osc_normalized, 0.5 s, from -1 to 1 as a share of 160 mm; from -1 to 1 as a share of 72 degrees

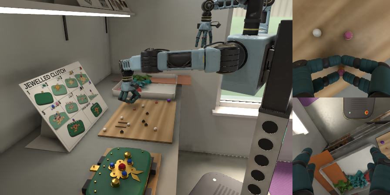R 365 -249 327, 0 0 -100, 0 100 0, 112, tips 19 -66 131, 19 66 131, -19 66 131, -19 -66 131. L 562 229 23, -14 3 -99, 20 98 0, 0, tips 19 6 108, 19 -7 108, -19 -11 110, -19 10 110. Base. Camera -167 1001 476, 58 -73 -36, -78 -62 0

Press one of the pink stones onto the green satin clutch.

[0.000, 0.000, 0.000, 0.000, 0.000, 0.000, -1.00, 0.000, 0.000, 0.000, 0.000, 0.000, 0.000, 0.000, 0.000, 0.000, 0.000, 0.000, 0.000, -0.047, 0.046, 0.076, 0.000, 0.000, 0.000, 1.00, 0.000, 0.000, 0.000, 0.000, 0.000, 0.000, 0.000, 0.000, 0.000, 0.000, 0.000, 0.000, 0.000, 0.000, 0.000]
